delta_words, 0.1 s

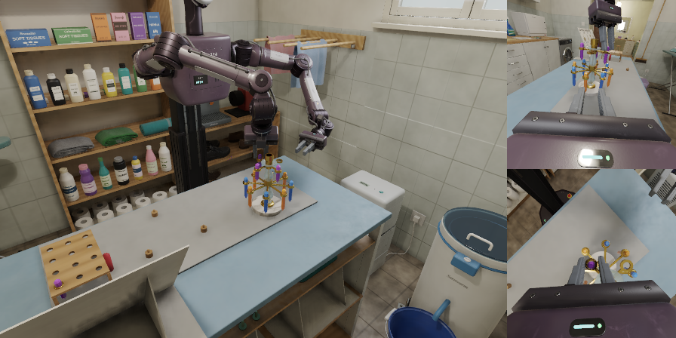R 29 492 978, 0 94 35, 100 1 0, 25. L 201 546 1118, -60 16 -79, -80 0 60, 25. Base. Camera 1521, 1 49 87, 100 -1 0

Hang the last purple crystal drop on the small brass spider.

R up 5 near 2 tipaway 0 L right 0 tipaway 0 B500500500
